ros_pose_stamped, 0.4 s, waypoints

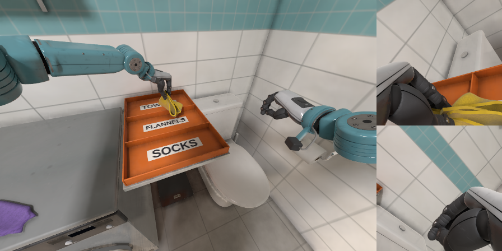R 593 -189 160, 61 19 -77, 74 22 64, 0, tips 13 57 115, 21 44 119, 3 56 123. L 723 187 132, 17 -7 -98, -91 37 -19, 5, tips 13 -29 126, 21 -47 125, 7 -50 126. Base. Head 9 40. Camera 206 13 398, 76 11 -65, 15 -99 0
right_pose: {position: {x: 0.5929, y: -0.1888, z: 0.1601}, orientation: {x: 0.561, y: 0.756, z: 0.274, w: 0.200}}
right_gripper: {position: 0.0000}
right_thumb: {thumb_x: 0.0134, thumb_y: 0.0572, thumb_z: 0.1147}
right_index: {index_x: 0.0205, index_y: 0.0444, index_z: 0.1190}
right_middle: {middle_x: 0.0032, middle_y: 0.0558, middle_z: 0.1226}
left_pose: {position: {x: 0.7231, y: 0.1875, z: 0.1316}, orientation: {x: -0.556, y: 0.826, z: -0.078, w: 0.052}}
left_gripper: {position: 0.0050}
left_thumb: {thumb_x: 0.0129, thumb_y: -0.0290, thumb_z: 0.1256}
left_index: {index_x: 0.0211, index_y: -0.0475, index_z: 0.1247}
left_middle: {middle_x: 0.0068, middle_y: -0.0505, middle_z: 0.1260}
base: {forward: 0.0000, left: 0.0000, turn_left: 0.000}
head: {pan: 0.149, tilt: 0.701}

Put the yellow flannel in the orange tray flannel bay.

right_pose: {position: {x: 0.5928, y: -0.1889, z: 0.1601}, orientation: {x: 0.561, y: 0.755, z: 0.274, w: 0.200}}
right_gripper: {position: 0.0200}
right_thumb: {thumb_x: 0.0143, thumb_y: 0.0290, thumb_z: 0.1243}
right_index: {index_x: 0.0215, index_y: 0.0640, index_z: 0.1255}
right_middle: {middle_x: 0.0033, middle_y: 0.0637, middle_z: 0.1252}
left_pose: {position: {x: 0.6177, y: 0.2418, z: 0.0628}, orientation: {x: -0.539, y: 0.803, z: -0.209, w: 0.141}}
left_gripper: {position: 0.0000}
left_thumb: {thumb_x: 0.0195, thumb_y: -0.0701, thumb_z: 0.1077}
left_index: {index_x: 0.0182, index_y: -0.0254, index_z: 0.1128}
left_middle: {middle_x: 0.0047, middle_y: -0.0366, middle_z: 0.1184}
head: {pan: 0.148, tilt: 0.701}
